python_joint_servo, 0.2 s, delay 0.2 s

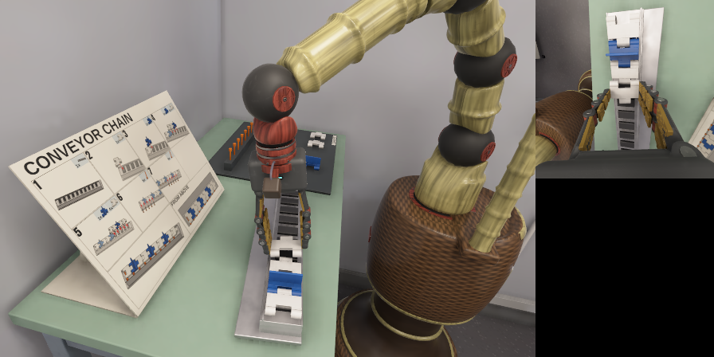R joints -49 18 22 79 5 69 123, 400 464 89, -16 -6 -99, 96 24 -17, 57. Torso joints 107. Camera 310 915 485, 24 -83 -51, -95 -32 6
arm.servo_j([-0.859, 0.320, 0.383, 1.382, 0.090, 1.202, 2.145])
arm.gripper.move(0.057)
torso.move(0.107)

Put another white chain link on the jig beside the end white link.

arm.servo_j([-0.851, 0.329, 0.381, 1.375, 0.104, 1.219, 2.133])
arm.gripper.move(0.044)
